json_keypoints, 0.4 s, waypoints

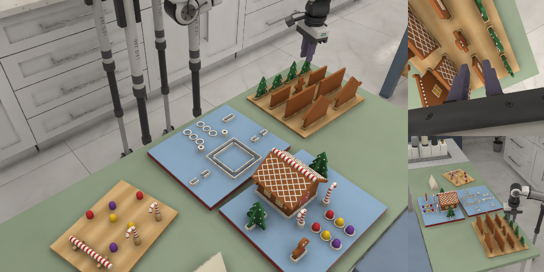R 673 202 143, 0 -1 -100, -95 33 0, 22. Base. Camera 1254 -779 781, -55 48 -68, 66 75 0
{"arm": {"points": [673.6, 202.5, 263.1, 693.0, 195.0, 143.1, 653.4, 208.7, 143.1]}, "base": [0.0, 0.0, 0.000]}

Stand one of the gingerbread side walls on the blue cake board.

{"arm": {"points": [698.1, 265.8, 220.0, 719.3, 265.2, 100.0, 677.5, 267.4, 99.9]}, "base": [-0.1, -0.2, 0.000]}
